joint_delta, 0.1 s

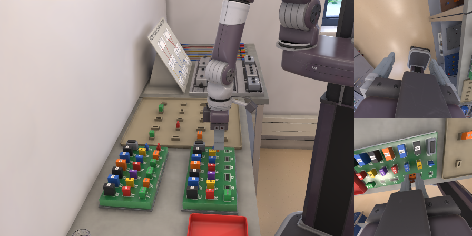R joints 11 39 29 93 -1 19 51, 435 -261 94, -1 -1 -100, -87 -49 1, 16. L joints 1 37 24 76 0 43 -1, 523 195 193, 0 0 -100, 0 -100 0, 94. Torso joints 831. Base. Camera 1205 176 644, -70 -54 -46, -59 81 -4

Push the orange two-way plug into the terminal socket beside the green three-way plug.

R444552465426513555543484 L500500500500501501499500 B500500500
